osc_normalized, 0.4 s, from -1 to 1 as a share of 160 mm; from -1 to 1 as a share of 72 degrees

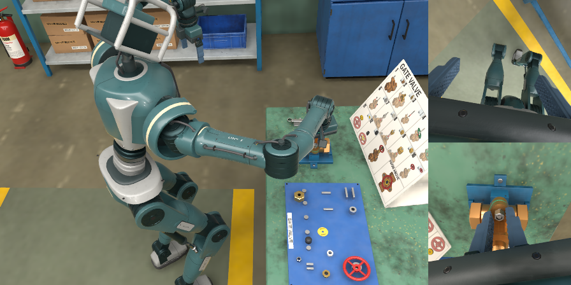R 490 -329 99, 12 15 -98, -93 36 -5, 19. L 314 161 287, 0 0 -100, 0 -100 0, 110. Base. Camera -250 -1054 1196, 31 62 -72, 84 -53 -9

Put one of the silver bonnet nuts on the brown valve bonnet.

[-0.001, -0.002, -0.002, -0.077, -0.093, 0.630, 0.65, 0.000, 0.000, 0.000, 0.000, 0.000, 0.000, -1.00, 0.000, 0.000, 0.000]
